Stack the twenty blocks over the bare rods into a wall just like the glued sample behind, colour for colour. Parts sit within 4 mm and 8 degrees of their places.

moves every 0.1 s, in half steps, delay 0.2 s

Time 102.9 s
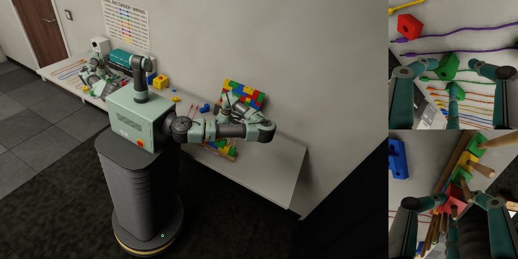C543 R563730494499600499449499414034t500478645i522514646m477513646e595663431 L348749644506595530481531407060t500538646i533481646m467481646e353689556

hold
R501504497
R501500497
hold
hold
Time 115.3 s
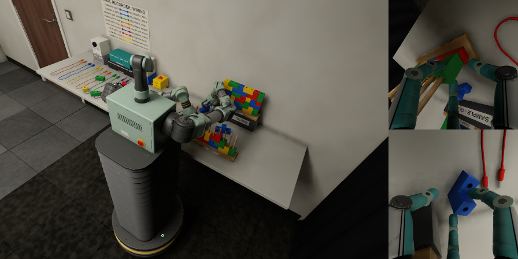C543 R553752585486595528459469586059t500463647i532519646m467519647e565690498 L526741515544584469429554546043t500538646i523488648m478487648e442723555

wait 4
Ri490494501m510494501
hold
Ri490494501m511493500
Ri492495499m508495499
Ri491495499m510494498
Ri487493497m514493497
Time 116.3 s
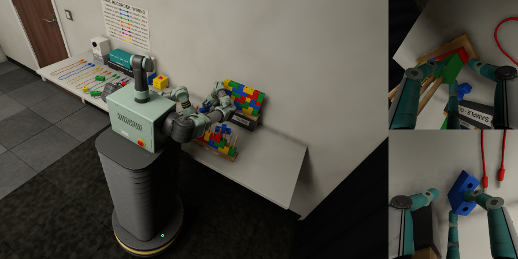C543 R553752585486595528459469586045t500463647i524513648m476513648e565690498 L526741515544584469429554546043t500538646i523488648m478487648e442723555

Ri485494496m515494496
Ri482495494m518495494
Ri479497492m521497492 L501498497
Ri478499492m523499492
hold
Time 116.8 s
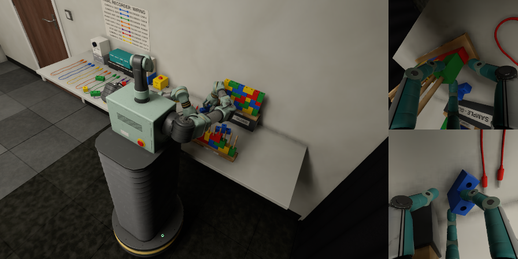C543 R553752585486595528459469586042t500463647i522509648m477509648e565690497 L526741515544584469429554546043t500538646i523488648m478488648e442723555

hold
hold
R498494496 L497498499i498501499m502501499
R498486496 L496498500i499500500m501500500
R498468496 L494498501t500502500i501499500m499499500
R497450499 Lt500503500i502498500m499498500
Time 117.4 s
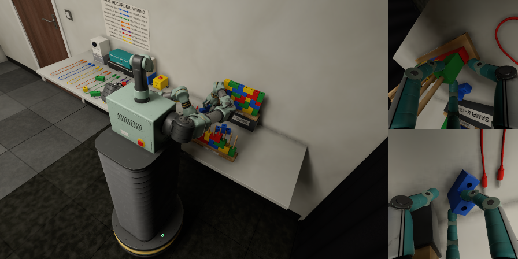C543 R553752584487595528459469586042t500463647i522510648m478511649e565690497 L526741515544584469429554546045t500538646i524488648m477488648e442723555

R497430499 L492496502t500505500i502498499m498498499
R498420496 L492494502t500508500i509494499m491494499
R499414489500496500500 L489484505t500508500i513492498m486492498
R504412480500488500500 L489472505t500504500i510493499m489493499
R510412465500478500500 L486462509t500499500i505496499m494497499
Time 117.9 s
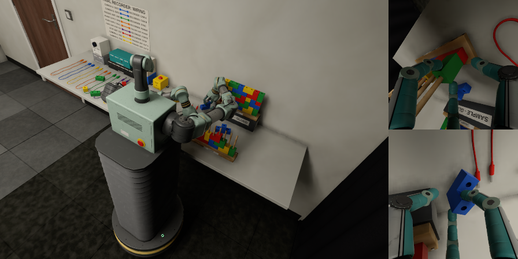C543 R553739584486595528458469585042t500463647i522510648m478511649e567683497 L525740516544584469429554546067t500547646i534481647m467481647e441723556

R515412447500466500500 L484460512501502502500t500495501
R519412427498454501500 L468468526502504504500t500495500
R524410414499446498500 L448480544503508507500
R525410407499440498500 L418490571507512510500e429472542
R526410404499438498500 L394494595510516513500
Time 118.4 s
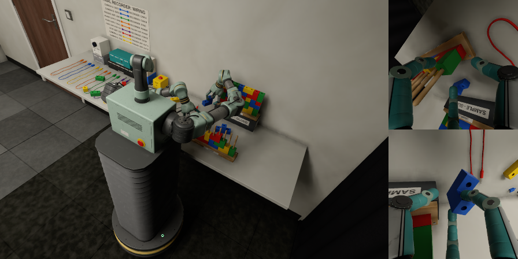C543 R556724575481595524441469575042t500463647i522510648m478511649e575673490 L521735519542585469430552548069t500543646i537479647m463479646e439719560

R526410404497436499500 L374494613511518515500
R526412404497436499500 L363496623514520516500
R525420402497436499500 L358494627515522517500
R525430402498438501500 L356494628515522517500
R525448402497438499500 L356496628515522517500
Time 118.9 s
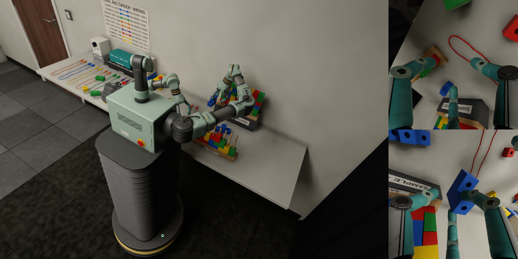C543 R561707555474596513414471541042t500463647i522510648m478511649e583661478 L496734543530591472432541561069t500542646i537479647m463479646e418710570

R528464403499438498500 L356496628516520517500
R526478404499436498500 L356496628516520517500
R528488403499436498500 L356496628516520515500
R525494402499436498500 L356496628517522514500
R525496402499436498500 L356496626517522514500
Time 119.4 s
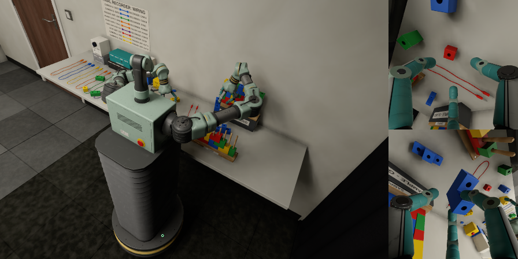C543 R566701538472596503404472507042t500463647i522510648m478511649e588655466 L471734566518596478437528572069t500542646i537479647m463479646e393695574

R525498402500438500500 L356496626519522513500
R527498402500438500500 L356496626519520513500
R528498403500438500500 L356496628519520513500
R528496403499436498500 L356496628519522513500
R526496404499436498500 L356496628521522512500
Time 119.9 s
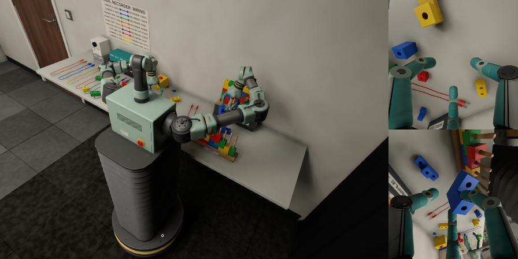C543 R572701518475596491411473464042t500463647i522510648m478511649e591652454 L442734593507599489447513584069t500542646i537479647m463479646e375684571

R525498402501436497500 L356496626521522512500
R525498402502438499500 L354498627521522512500
R525498402500438500500 L355502624521520512500
R524498409500442500500 L356510626522520510500
R522498419500448500500 L356522626522522510500
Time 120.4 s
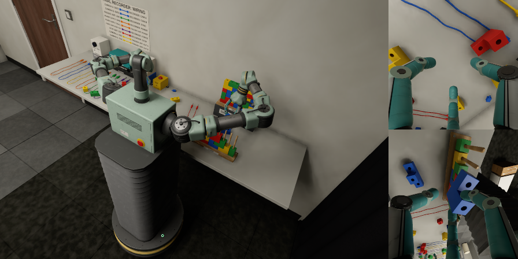C543 R577701501481597483430474434042t500463647i522510648m478511649e593649440 L417734616499600500458500591069t500542646i537479647m463479646e366677567

R517498437500460500500 L356536626524522509500
R512498455500470500500 L357548625524522509500
R507498472 L367558617521520508500
L380562604520518506500
L407560580516514506500
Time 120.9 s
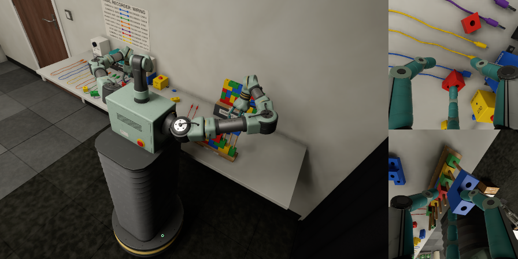C543 R580701489486597479450475417042t500463647i522510648m478511649e593648431 L390741641495599514471486595069t500542646i537479647m463479646e367679567

L433554555512510503500
L463542530
L484528514
L497516503
L499506498503500501500
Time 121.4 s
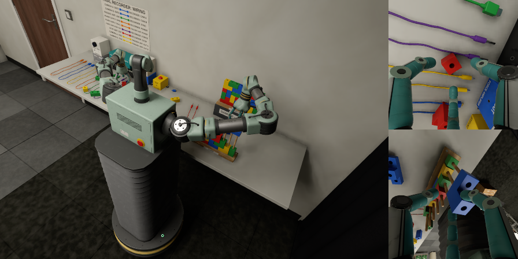C543 R580701489486597478451475417042t500463647i522510648m478511649e593648431 L377752653495598521478479595069t500542646i537479647m463479646e375684571

hold
hold
hold
hold
hold
hold
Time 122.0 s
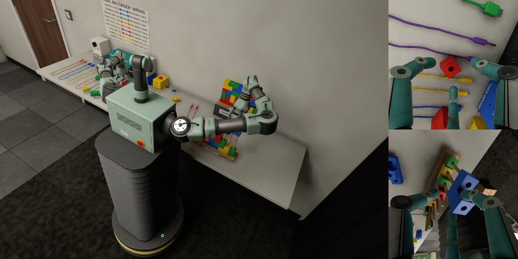C543 R580701489486597478451475417042t500463647i522510648m478511649e593648431 L377752653495597522478478595069t500542646i537479647m463479646e375685570

R501498497 L502496495
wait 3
R503506497496502502500 L502516495
R505514497495502503500 L502536495
R505524497493502503500 L502548495
R504532498 L502546495
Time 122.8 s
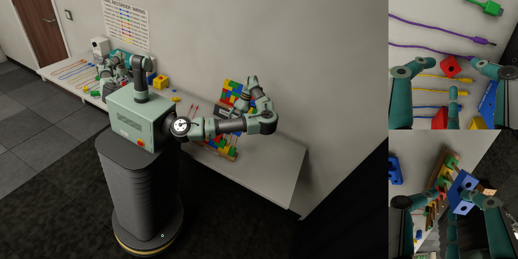C543 R581702489486596477450473417042t500463647i522510648m478511649e593648431 L377754653495597522478478595069t500542646i537479647m463479646e375686570

R501538497 L502532495
R501542497498500501500
R501548497486500509500
R502554499473500517500
R503560501462500522500
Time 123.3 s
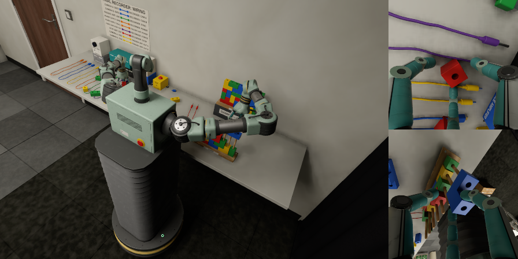C543 R581709489484595474451469419042t500463647i522510648m478511649e594651433 L377761653495598522478478595069t500542646i537479647m463479646e377689571

R503566503458500524500
R503568501467500520500
R501572497
R500572496 L500496496i499501500
R500572496
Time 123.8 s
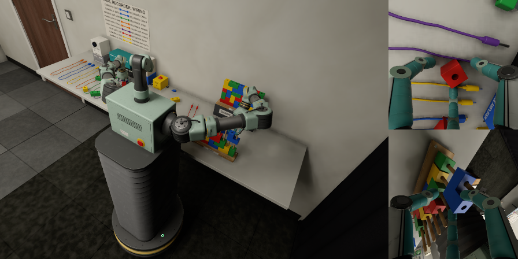C543 R581722489471584454457445428042t500463647i522510648m478511649e593656447 L377761653495598521478478595069t500542646i537478647m463479646e377689571

R500560496
R500544496
R500526496 Lm501500500
Ri493500497m508500496
Ri491501496m509501496
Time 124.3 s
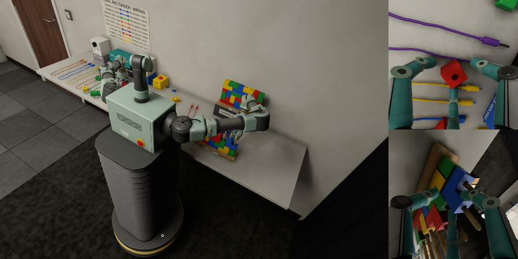C543 R581733489471583453457444429042t500463647i522510648m477511649e594662449 L377761653495598522478478595068t500542646i536479647m463479646e377689571

Ri489502495m512502495
Ri486502494m516501494
Ri483501493m521500492
Ri480501493m523500492 Lt500496500i496502500m503502500
Lt500488500i490506500m510506500
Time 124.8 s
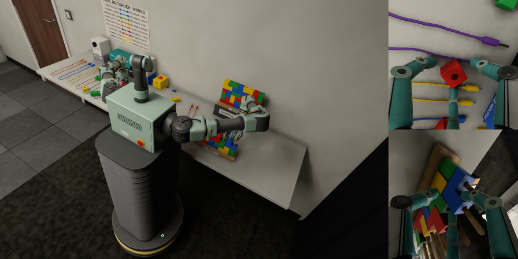C543 R581733489471583453457444429043t500463647i522511647m477512647e594663449 L377761653495598522478478595068t500542646i536479647m464479646e377689571

Li490506500m510506500
Lt500488500i489506500m510506500
Lt500489500i489506500m510506500
Lt500498499i497502499m503501499
Lt500496498i493504497m507503497
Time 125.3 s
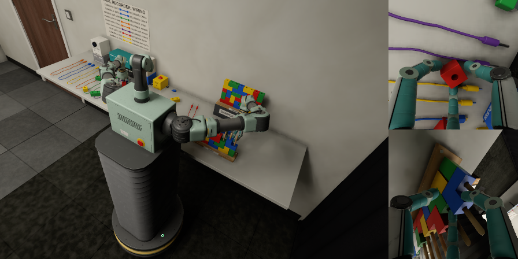C543 R581734489471583453457444429043t500463647i522512647m477512647e594663449 L377761653495597522478478595038t500526646i524487647m476486647e377689571

Lt500493496i489506494m512506494
Lt500491497i487507494m513507495
hold
Lt500495499i487504495
Lt500497499i486503495m513503495
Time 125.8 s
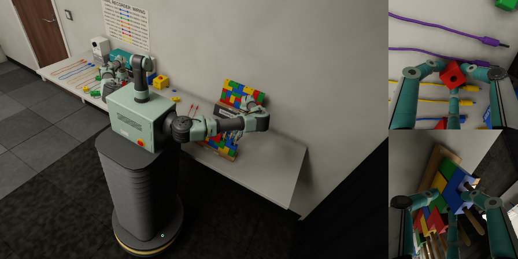C543 R581734489471583453457444429043t500463647i522512647m477512647e594663449 L377761653495597522478478595031t500521644i523490645m477490645e377689571

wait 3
Li486503495m514502495
hold
hold
Li485502495
Lm514502495
